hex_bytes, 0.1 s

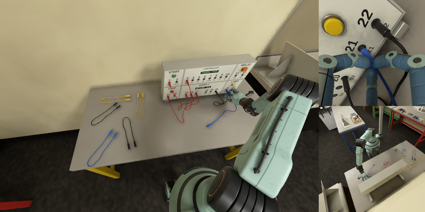R 537 702 622, -13 47 87, 7 88 -46, 8, tips 0 -11 133, 10 6 133, -11 6 133. Base. Head -9 54. Camera 762, 0 81 58, 100 0 0

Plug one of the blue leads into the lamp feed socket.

7FC7F2805800800800F88800800800800800800800800800800800800800800
